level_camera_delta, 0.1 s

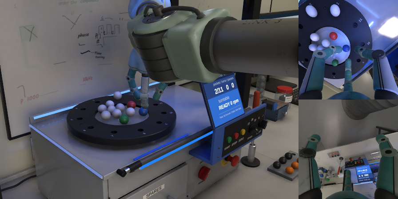R 470 106 525, 0 100 0, -100 0 3, 142, tips 0 -82 147, 71 41 147, -71 41 147. L -4 298 793, -2 98 21, 92 -7 40, 36, tips 0 26 147, 22 -13 146, -22 -13 146. Camera 376, 0 36 93, 100 -1 0

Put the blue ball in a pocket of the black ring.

R500500500500500500500 L496507499499500500501t500500500i500500500m499500500
